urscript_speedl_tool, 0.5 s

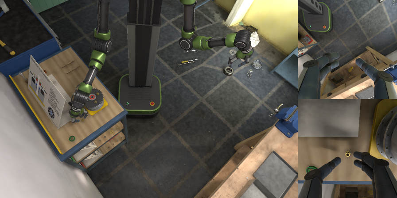R -371 1271 472, 0 100 0, 68 0 73, 30, tips 0 -24 145, 12 23 146, -12 23 147. L 628 977 752, 0 100 0, 100 0 -2, 40, tips 0 29 145, 12 -28 147, -12 -28 146. Base. Camera 2176, 6 89 45, 100 -7 0

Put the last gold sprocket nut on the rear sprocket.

speedl(in_tool([0.001, -0.001, 0.048, 0.00, 0.00, 0.03]), a=5) # right
rq_move(236) # right
set_thumb([0.000, 0.015, -0.004]) # right
set_index([0.000, -0.010, -0.003]) # right
set_middle([0.000, -0.012, -0.003]) # right
speedl(in_tool([0.000, 0.000, 0.000, 0.00, 0.00, 0.00]), a=5) # left
rq_move(174) # left
set_thumb([0.000, 0.000, 0.000]) # left
set_index([0.000, 0.000, 0.000]) # left
set_middle([0.000, 0.000, 0.000]) # left
set_base([0.000, 0.000, 0.000])
